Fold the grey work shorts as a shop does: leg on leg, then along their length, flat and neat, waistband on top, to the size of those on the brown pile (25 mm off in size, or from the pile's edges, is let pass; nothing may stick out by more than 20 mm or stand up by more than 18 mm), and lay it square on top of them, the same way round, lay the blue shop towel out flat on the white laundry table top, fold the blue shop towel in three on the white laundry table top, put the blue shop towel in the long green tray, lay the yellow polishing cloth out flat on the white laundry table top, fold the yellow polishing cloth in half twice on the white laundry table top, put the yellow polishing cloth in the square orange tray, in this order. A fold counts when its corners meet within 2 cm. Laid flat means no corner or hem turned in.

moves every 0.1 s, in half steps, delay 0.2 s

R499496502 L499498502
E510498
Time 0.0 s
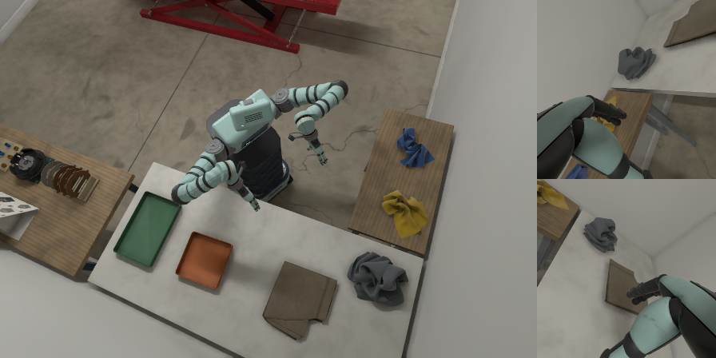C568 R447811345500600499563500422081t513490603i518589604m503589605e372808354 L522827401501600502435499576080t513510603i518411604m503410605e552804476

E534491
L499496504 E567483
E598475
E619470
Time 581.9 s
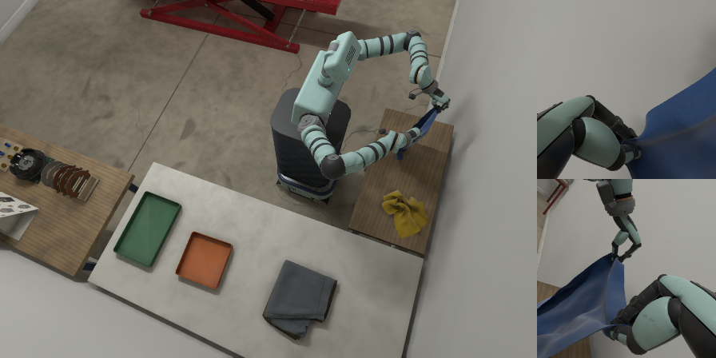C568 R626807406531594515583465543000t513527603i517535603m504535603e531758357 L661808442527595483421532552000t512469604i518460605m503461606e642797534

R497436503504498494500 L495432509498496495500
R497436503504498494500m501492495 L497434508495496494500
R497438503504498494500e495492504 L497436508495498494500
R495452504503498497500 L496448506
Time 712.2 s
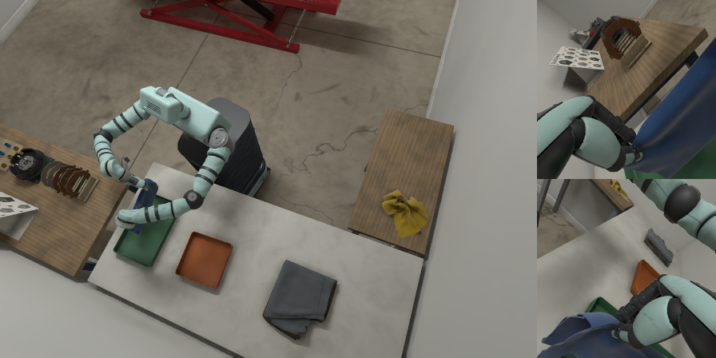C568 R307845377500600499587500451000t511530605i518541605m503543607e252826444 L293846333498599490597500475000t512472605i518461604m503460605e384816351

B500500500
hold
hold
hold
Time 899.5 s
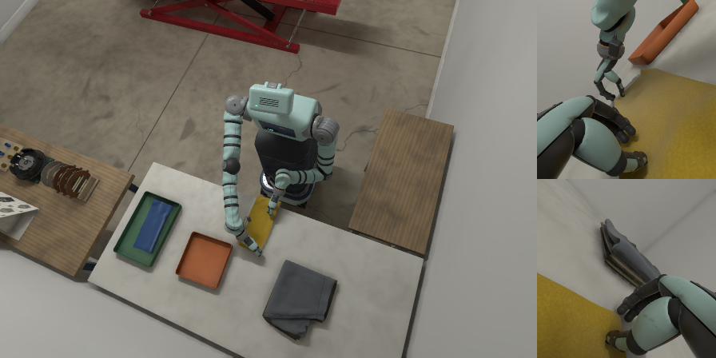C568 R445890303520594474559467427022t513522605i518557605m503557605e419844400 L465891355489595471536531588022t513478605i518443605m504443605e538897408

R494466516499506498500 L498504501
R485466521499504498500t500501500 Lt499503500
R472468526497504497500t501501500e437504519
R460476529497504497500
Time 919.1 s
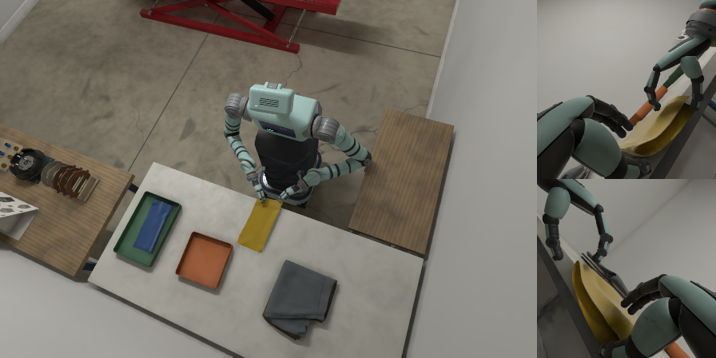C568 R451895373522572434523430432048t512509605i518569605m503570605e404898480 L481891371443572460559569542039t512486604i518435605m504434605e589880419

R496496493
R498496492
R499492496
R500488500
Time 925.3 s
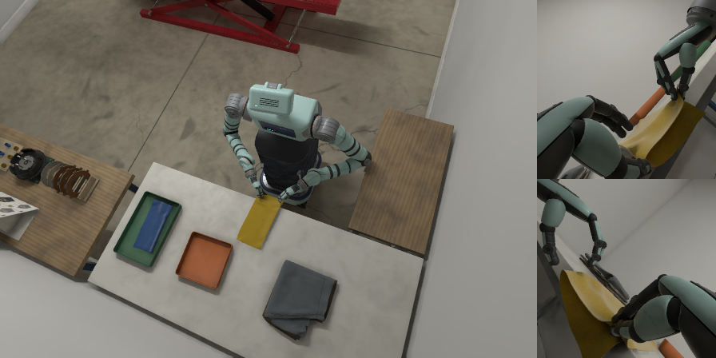C568 R449892377522572434523430432000t512532606i518541605m502538605e403897482 L481891371443572460559569542039t512486604i518435605m504434605e589880419

R501494502 L504474507506506492500
L501468504506508490500t500495500i500505500m500505500
R501494502 L495470497507512488500t500496500i500505500m500505500
R500494500 L486476487509514485500t500499500i500501500m500501500
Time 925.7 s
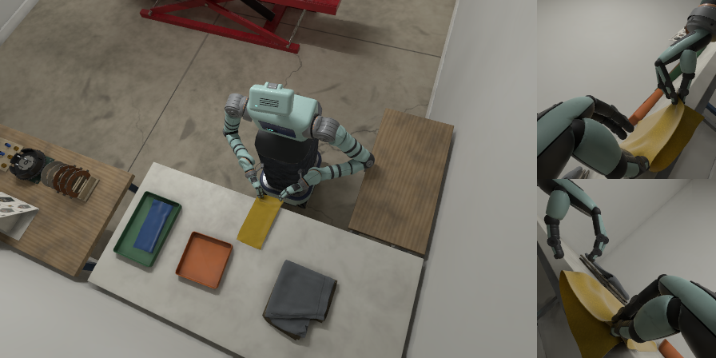C568 R449892377522572434523430432000t512532606i518541605m502538605e403898482 L481888372445575463562566542031t512482604i518438605m504438605e592875413

R498494501 L471480468508514483500t501493499i500504499m500502500
R498494501 L458480451508516483500t500499500i500501500m500501500
R498494501 L450480445508516483500t501494498i500505499m500503499
R501494502 L448480443508514483500t500502500i500500501m500501500
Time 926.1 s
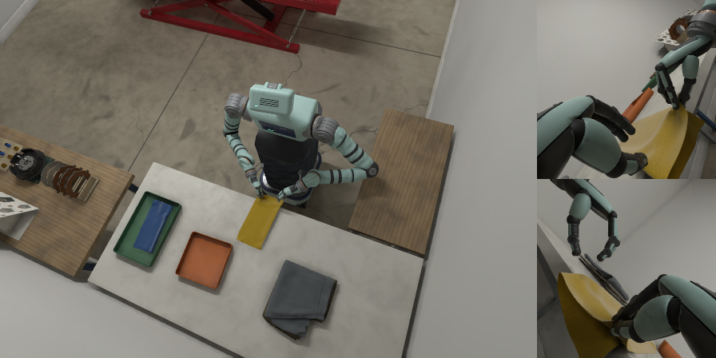C568 R449891376522572434523430432000t512532606i518541605m502538605e403898482 L478883368450582472573557539024t513478604i518442605m504441605e590864394

R501494504 L449484447507514486500
R499494502 L452490452505514486500
R501492502 L449498455503510489500
R500492500 L445504456504506493500
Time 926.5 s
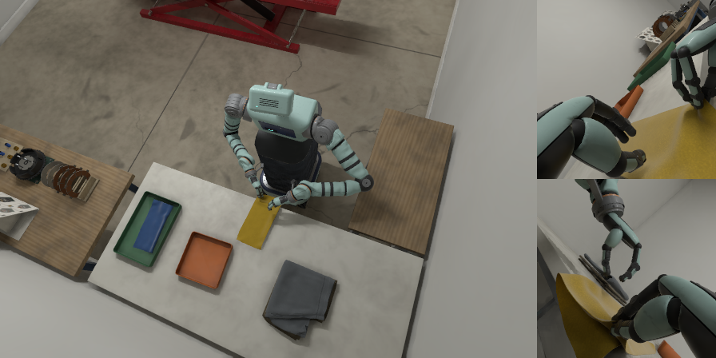C568 R449890376522572434523430432000t512532606i518541605m502538605e403898481 L467880356458589482583545533020t513477604i518444606m504443605e578850373

R500492500 L444512459502506493500
R500492500 L442516461502506491500
L445520465502504491500
R501494502 L451520469500504494500
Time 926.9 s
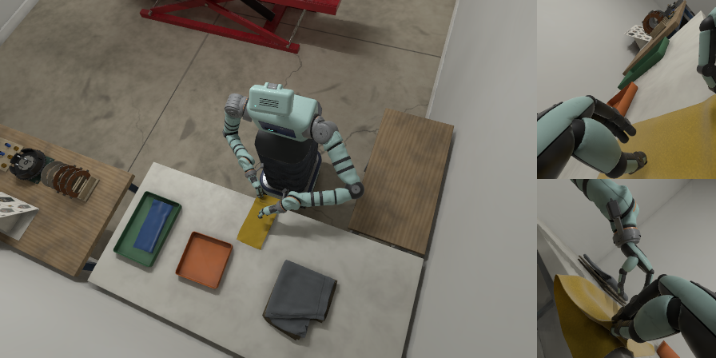C568 R449889376522572434523430432000t512532606i518541605m502538605e403898481 L455882346464592488588538528022t513478604i518443606m504443605e564845363

L465518478501504496500
L479514485501504496500
L489512490
L494512493
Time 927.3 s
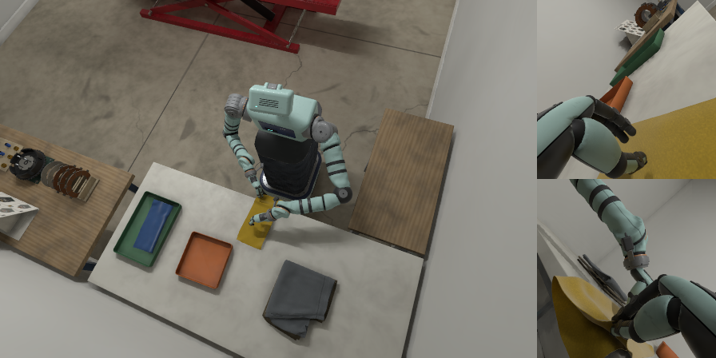C568 R449889376522572434523430432000t512532606i518541605m502538605e403898480 L445887339469595491591532525022t513478604i518443606m504443605e551843359

L497510495
L497508497
L498506499
L500504500
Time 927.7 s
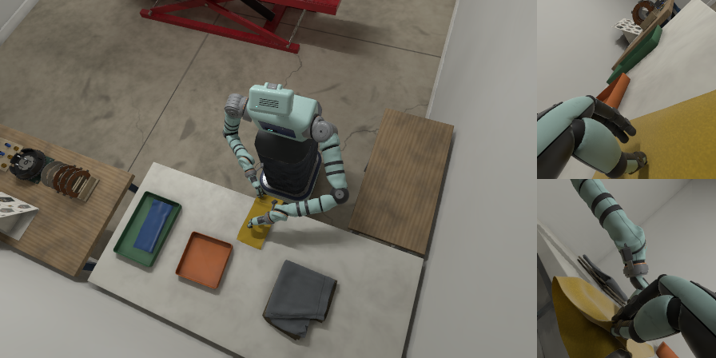C568 R449889376522572434523430432000t512532606i518541605m502538605e403898480 L443890336470595491592532524022t513478604i518443606m504443605e548843358

L501502502
Lt499501501
hold
hold
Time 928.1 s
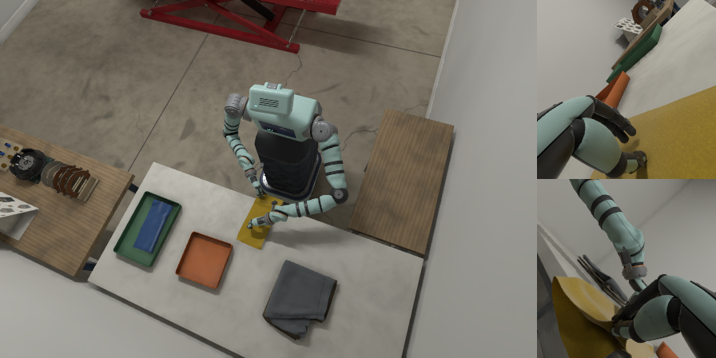C568 R449889376522572434523430432000t512532606i518541605m502538605e403898480 L443891336470595491592532525021t513477604i518443606m504443605e547843358

hold
R500498500 L500502500
R501498496 L501502496t499503500
R500498492 L500502492t499503501
R500498492 L501500487t499504501
R499496490 L503500487t498504501e493488496
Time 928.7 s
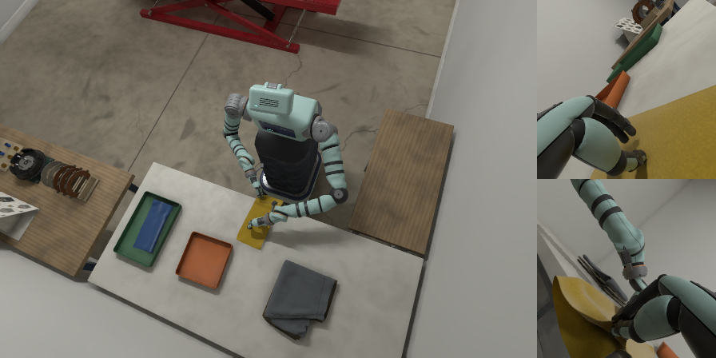C568 R449889375522572434523430432000t512532606i518541605m502538605e403898480 L443891335470595491592531525020t513476604i518443606m504443605e547843358

R499496490 L503500489t498505501
R499496490 L501500489
R499494490 L501500487
R500496492 L501500487t497505500
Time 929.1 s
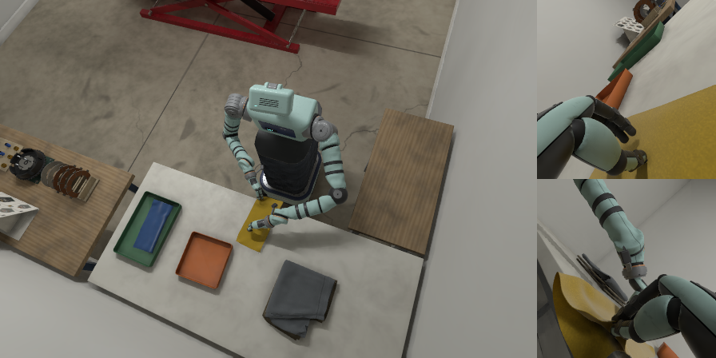C568 R449889373522572434523430432000t512532606i518541605m502538605e403898477 L443891332470595491592532525021t514477605i518443606m504443605e546841357

R502498491 L501502489
R501496489 L501502489
R499496490 L503502489
R500496492 L502502491
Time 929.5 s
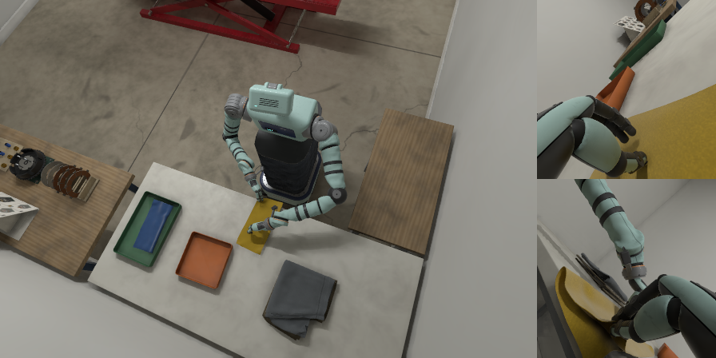C568 R449888370522572434523430432000t512532606i518541605m502538605e403898475 L443891329470595491592532525022t513478604i518443606m504443605e545840357

R501498496 L501502496
hold
hold
R501496502 L502500501
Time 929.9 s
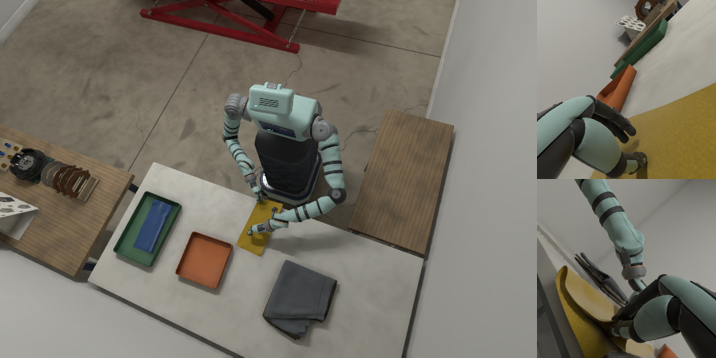C568 R449888368522572434523430432000t512532606i518541605m502538605e402897473 L443891327470595491592532525022t513478604i518443606m504443605e545840357

L502496501
R502496499 L502490501
R504494499 L501484502
L501480504498498501500t501499500
R503494503 L504478509499496502500t501497500
R505496503 L513476517500494506500t502497500
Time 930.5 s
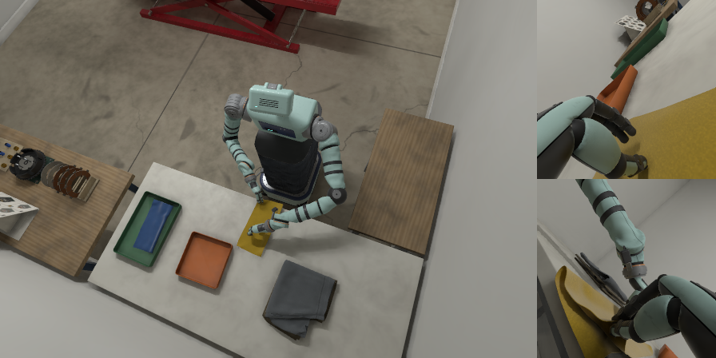C568 R449888368522572434523430432000t512532606i518541605m502538605e403898472 L443889327470595491592531525025t511481605i518443606m504443605e545839357

R505500503 L523474525498492509500t501498500
R505500503 L531476533496492509500
R507500502 L537480538496492509500
L539486539498492509500
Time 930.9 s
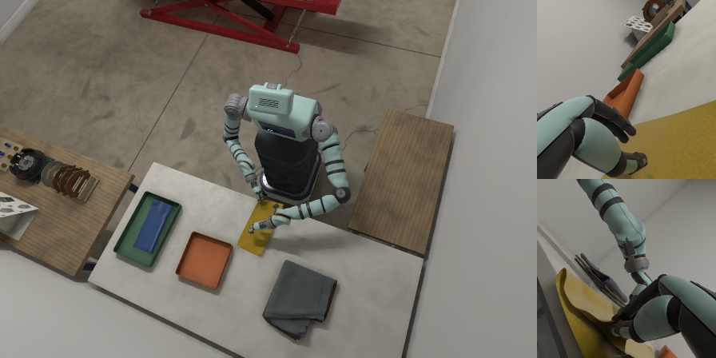C568 R450888368522572434523430432000t512532606i518541605m502538605e404898472 L446885330467594488589535528023t512479605i518443606m504443605e551838358

R504500501 L539490537498492509500
R502500501 L536494536496490509500
R501500504 L533498533496488507500
R502500506 L531498533496488507500
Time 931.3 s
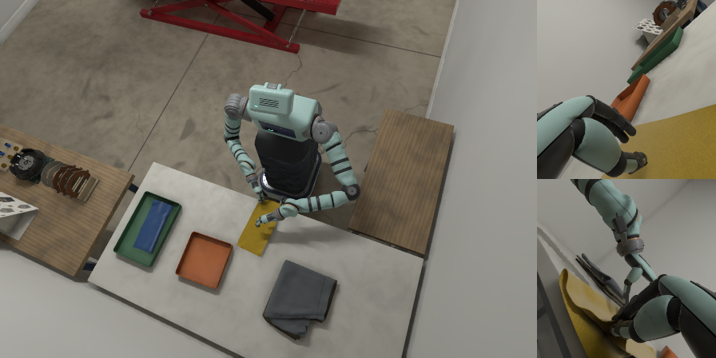C568 R451888368522572434523430432000t512532606i518541605m502538605e405898472 L455881337461591484584542533022t512478605i518443606m504443605e563845363

R502500506 L530498536494488510500
R502498506 L530498538494488510500
R502498506 L532498535496488509500
R502500506 L534500535496488509500
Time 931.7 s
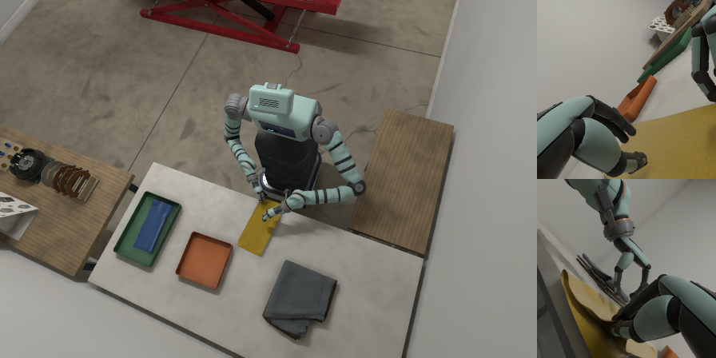C568 R452889369522572434523430432000t512532606i518541605m502538605e405898473 L462881344457587477578549539022t512478605i518443606m504443605e572855372

R502502506 L532502535494488508500
R502500506 L525500531496490507500
R499500504 L516498523497494505500
hold
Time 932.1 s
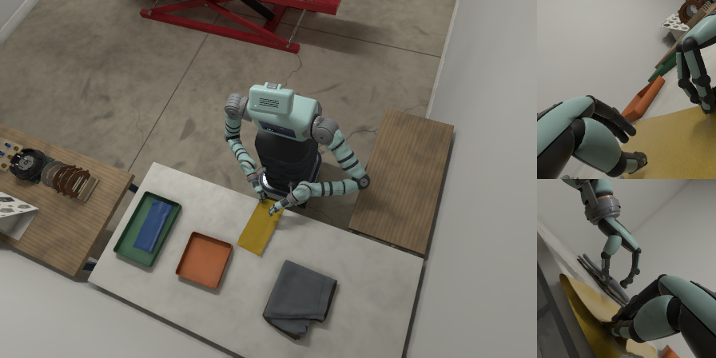C568 R452890370522572434523430432000t512532606i518541605m502538605e405898474 L469881351454583469570555545022t512478605i518443606m504443605e579864383

R499498502 L501498504
L501498502
hold
Rt502522492m502495497 L501498504t500502500i500498499m500498500
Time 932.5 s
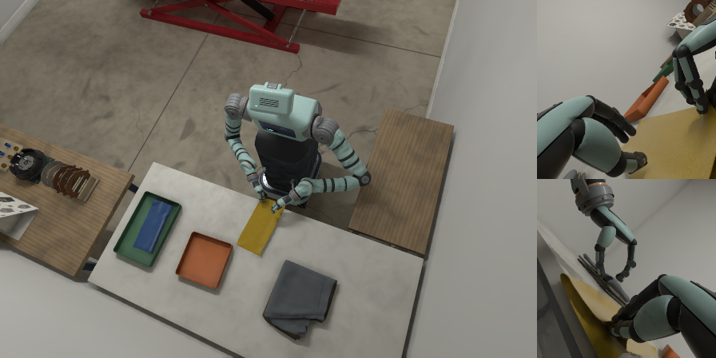C568 R452890370522572434523430432000t512532606i518541605m502538605e405898474 L472881354453582467568558546022t512478605i518443606m504443605e581867387

R502496501t502515494i499494497m501500498 L507500511500496500500t500508500i500492499m500492500
R502494501t501501498i500506500m500510500 L513502517500492500500t500508500i500491500m500492500e507512519
R502492501t500491499i500514500m500515500 L514502521500490500500m500494500
Rt501489499i500511499m501513500 L514502521500490500500
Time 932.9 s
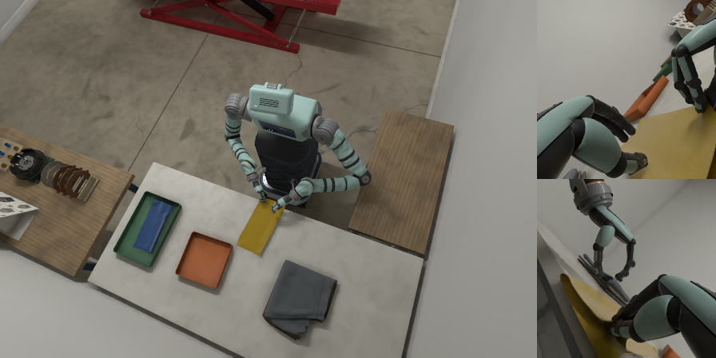C568 R452890370522572434523430432000t512532606i518541605m503539605e406898474 L472882355453582467567557547027t512481605i518441605m504440605e582868388

R500494500i500512500m501510500 L514500521500492500500
Rt500495500i500506500 L513500519498492501500
Rt500499500 L509500512
hold
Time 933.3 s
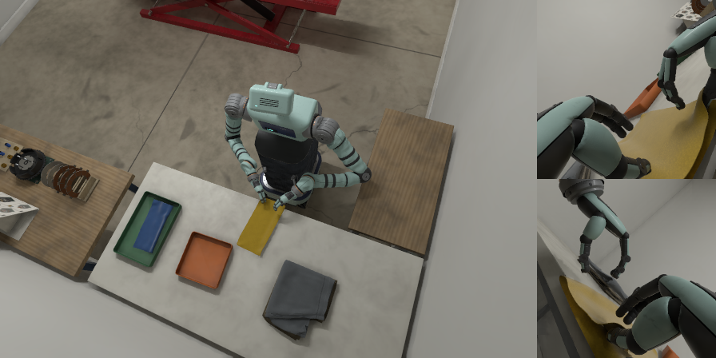C568 R453889370522572434523430432018t513523604i518554605m504554605e406898474 L476883359455582464564558551039t512486605i518434606m504435605e584871394

hold
hold
R501496504t500494500i500506500m500506500 L502498508
R502494508t500489500i500511500m500511500 L507498513500498500500
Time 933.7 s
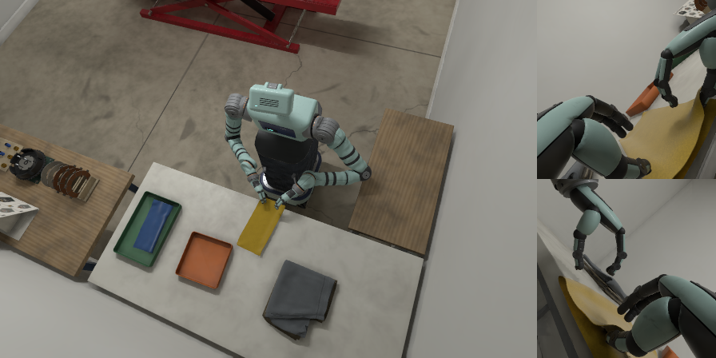C568 R453889370522572434523430432023t513522604i518557605m504557605e406898474 L477883360456581462562558552039t512486605i518434606m504434605e584873396

R503494512 L511498518
R502496514i500505500 L509498520500498500500
R499496513 L509502518
R501496510 L508504514500498500500
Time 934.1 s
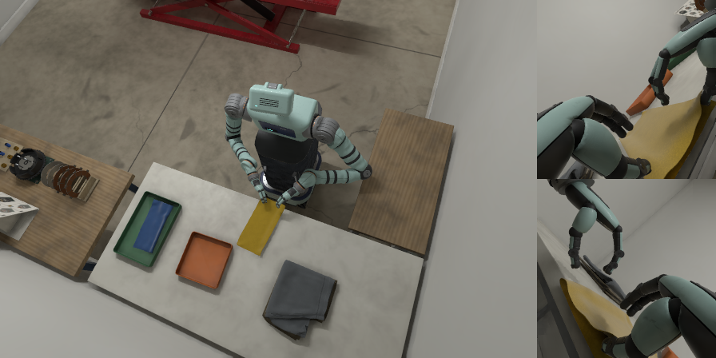C568 R453888371522572434523430432042t513513604i518567605m504567605e406899474 L479883363456581462562558553039t512486605i518434606m504434605e585873398

R501496510 L505506513
R501498512 L503508512500498500500
R501498510 L502510508
R499500511500502500500 L501510504
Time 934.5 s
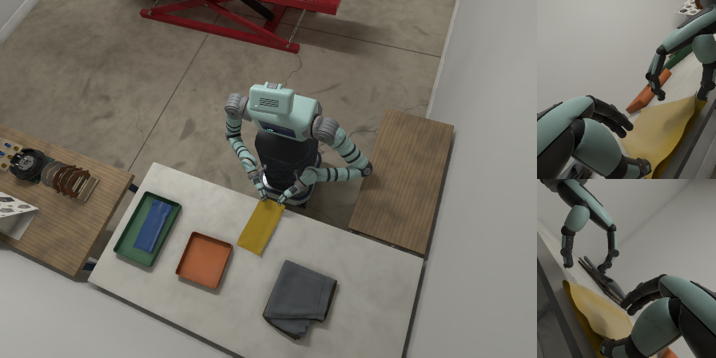C568 R453888373522572434523430432044t513511604i518567605m504568605e407899476 L480885366457582461561558554039t512486605i518434606m504434605e587874402

R499508511 L501514502
R498512509500502500500 L501516502
R496516509498504501500 L501518502e499504504
R497518511 L501520502
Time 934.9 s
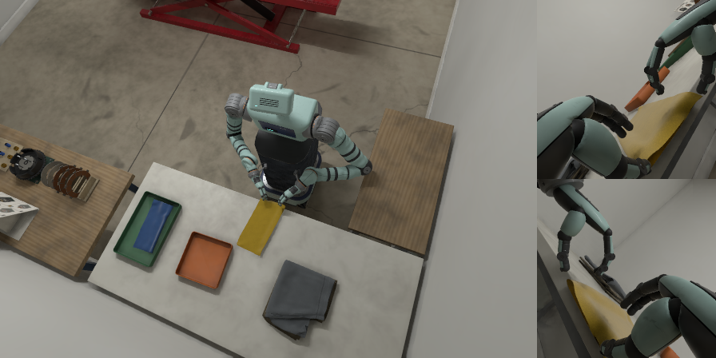C568 R453890375521572434522430432044t513511604i518567605m504568605e408899479 L481888366457582461561558554039t512486605i518434606m504434605e587876405

R498514509500502500500 L501516502
R497510505 L499510502
R499504502 L499504502
hold
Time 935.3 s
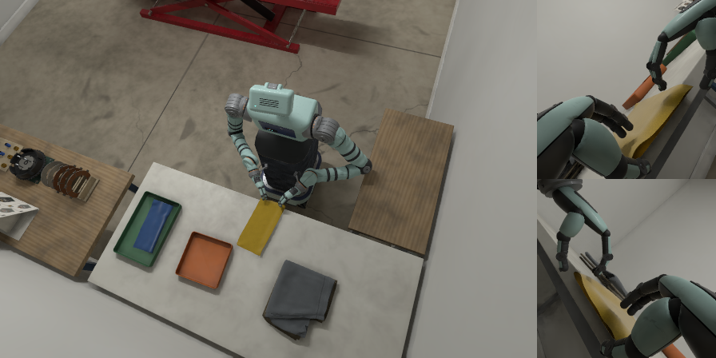C568 R453894377519572433521430432044t513511604i518567605m504568605e409899483 L481893366457581461561558554039t512486605i518434606m504434605e587877407

hold
R500498500t500497500i500503500m500502500 L500498500t500503500i500498500m500498500
R499500498t500496500i500504500m500504500 L499498496t500508500i500493500m500492500
R497502495 L498500494t500508500i500493500
R494502493 L496502493
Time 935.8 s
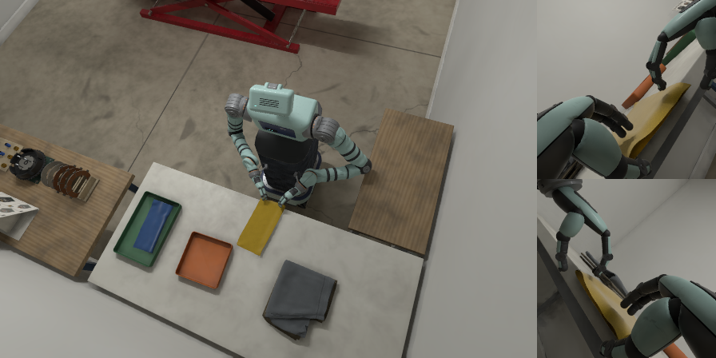C568 R453894377519572433521430432047t513510604i518569605m504569605e410899484 L481893366457582461561558554042t512488605i518433606m504433605e587877408

R495500495 L496502493500498500500
R497500495 L498502492i500499500
R496500493 L498500492
R496500491 L498500492
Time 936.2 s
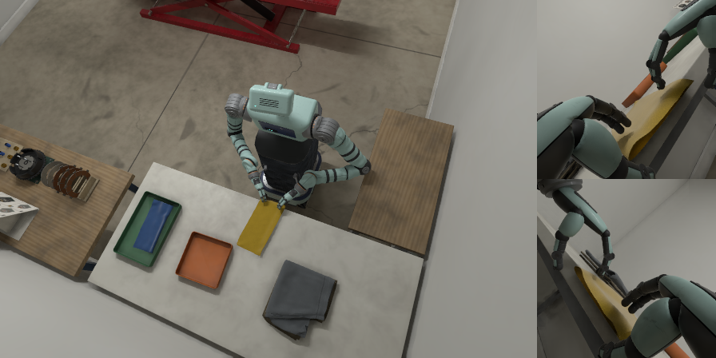C568 R452895375519572433521430432051t513507604i518571605m504572605e409899483 L480894364457582461560558555055t512495605i518427606m503427605e586878407

R496500491 L496498491
R496498491 L493496487
R494496491 L495496487
R494496491 L495496487
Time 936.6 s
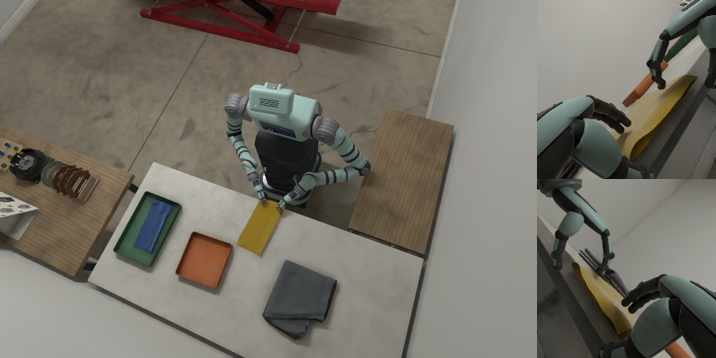C568 R451896372519572433521430432052t513507604i518571605m504572605e408899480 L479895361457582461560558555055t512495605i518427606m503427605e585878405

R496496491 L495496487
R495496489 L495498489
R496494493 L496496491
R497494497 L497494495
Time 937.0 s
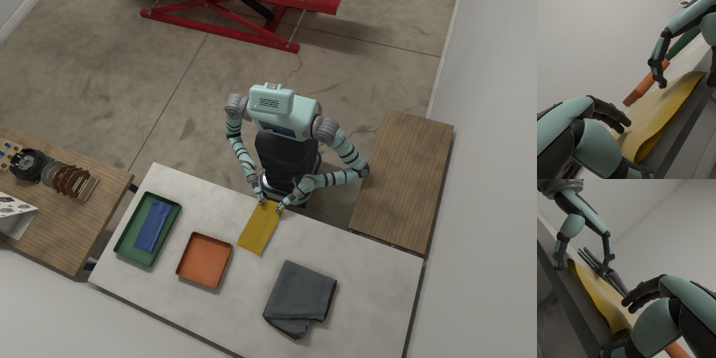C568 R450896370519572433521430432052t513507604i518571605m504572605e407899478 L478895358457582461560558555055t512495605i518427606m503427605e584878403

R499492498 L498492499
R502488499 L498490501
R502488501 L499490502
R501488502 L499490502
